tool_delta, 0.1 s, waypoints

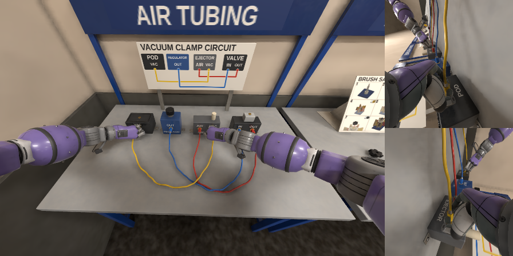R 107 498 470, 2 52 85, -100 1 2, 3, tips 21 34 106, 18 58 107, 7 45 62, -10 43 55. L -289 496 479, 8 51 85, -99 -4 11, 3, tips 19 -34 106, 18 -58 107, 6 -45 62, -10 -43 55. Base. Head 2 45. Camera 543, 0 71 70, 100 0 0

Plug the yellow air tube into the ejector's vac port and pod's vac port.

R496499501500500501497t498515491i504484490m500500500r500499501 L499500500500500500497t500484490i504515491m500500500r500500500 B500500500 E501497
